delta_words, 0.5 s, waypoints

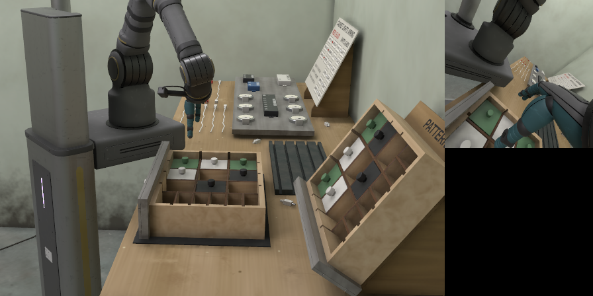R -70 424 1426, -6 99 15, 5 -15 99, 81, tips 13 -10 103, 18 87 105, 4 89 106. Base. Camera 593, 0 32 95, 100 -1 0

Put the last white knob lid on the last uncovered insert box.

R right 50 up 10 away 100 tipnear 2 cw 14t500499500i500502500m500501500 B500500500
